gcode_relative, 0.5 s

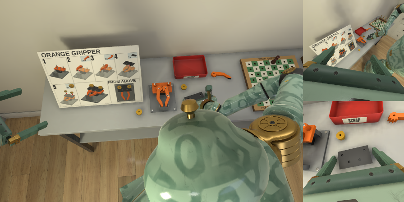R 360 -317 16, 65 -11 -76, -17 -99 -1, 109. L 423 267 466, 27 -77 -57, -96 -24 -13, 110. Base. Camera 97 67 993, 34 -17 -93, -47 -88 -1

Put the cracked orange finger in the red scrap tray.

T1 G91 G1 X3.3 Y6.8 Z15.3 A0.0 B0.3 C-0.2 S109.6
